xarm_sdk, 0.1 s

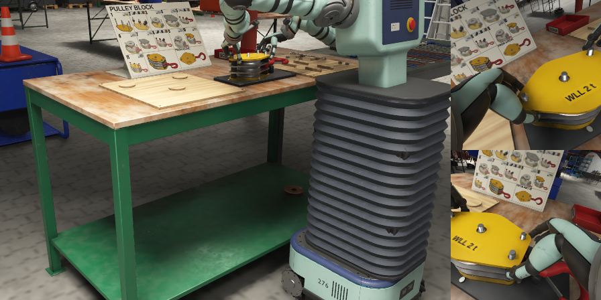R 439 114 935, -2 56 -83, 100 2 -1, 44, tips 12 0 105, 11 77 105, 5 37 56. L 437 268 934, 0 -42 -91, -100 -2 1, 24, tips 11 -14 104, 12 -65 105, 5 -37 55. Base. Camera -866 1477 1248, 70 -62 -35, -66 -75 1
right.set_servo_cartesian([439.1, 114.2, 935.2, -179.6, -33.8, 90.9])
right.set_gripper_position(462)
right.move_thumb(12.1, 0.5, 104.8)
right.move_index(11.4, 76.5, 105.2)
right.move_middle(5.4, 37.4, 56.0)
left.set_servo_cartesian([437.3, 267.7, 933.6, 179.4, -24.7, -88.8])
left.set_gripper_position(251)
left.move_thumb(10.8, -14.4, 104.5)
left.move_index(11.8, -64.7, 105.4)
left.move_middle(5.3, -36.8, 55.2)
base.move(0.0, 0.0, 0.0)

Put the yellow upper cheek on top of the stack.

right.set_servo_cartesian([438.6, 114.1, 934.8, -179.6, -33.8, 90.9])
right.set_gripper_position(297)
right.move_thumb(14.5, 6.4, 105.8)
right.move_index(12.7, 71.9, 105.7)
right.move_middle(5.4, 37.4, 56.4)
left.set_servo_cartesian([437.2, 267.5, 932.5, 179.5, -24.7, -88.9])
left.set_gripper_position(211)
left.move_thumb(13.5, -17.1, 104.5)
left.move_index(12.7, -60.9, 105.3)
left.move_middle(5.3, -36.8, 57.2)
base.move(-0.1, 0.1, 0.0)
